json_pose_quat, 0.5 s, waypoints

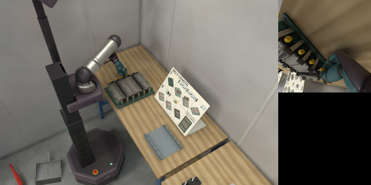R 453 191 54, 33 -94 2, -1 -2 -100, 4, tips 15 33 124, 16 59 125, 6 44 70, -10 40 62, -21 40 56. Base. Camera -173 -1131 1488, 32 57 -75, 87 -49 1
{"arm": {"position": [0.453, 0.191, 0.054], "rotation": [0.114, -0.122, 0.690, -0.704], "gripper": 0.004, "thumb": [0.015, 0.033, 0.124], "index": [0.016, 0.059, 0.125], "middle": [0.006, 0.044, 0.070], "ring": [-0.010, 0.040, 0.062], "little": [-0.021, 0.040, 0.056]}, "base": [0.000, 0.000, 0.000]}

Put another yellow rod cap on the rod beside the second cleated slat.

{"arm": {"position": [0.453, 0.184, 0.055], "rotation": [0.114, -0.122, 0.687, -0.708], "gripper": 0.000, "thumb": [0.015, 0.036, 0.124], "index": [0.016, 0.056, 0.125], "middle": [0.006, 0.043, 0.070], "ring": [-0.010, 0.041, 0.062], "little": [-0.021, 0.040, 0.057]}}
